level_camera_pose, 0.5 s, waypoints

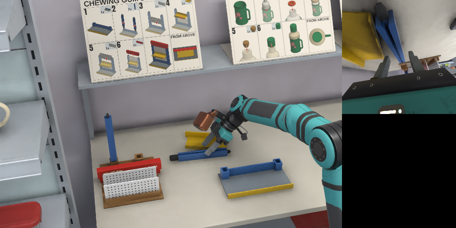R 97 1123 1455, -64 77 -9, 13 0 -99, 51. Camera 1168, -2 55 84, 100 4 0
R524781614436577491513500401051

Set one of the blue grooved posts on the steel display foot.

R519787613436577491513500401037
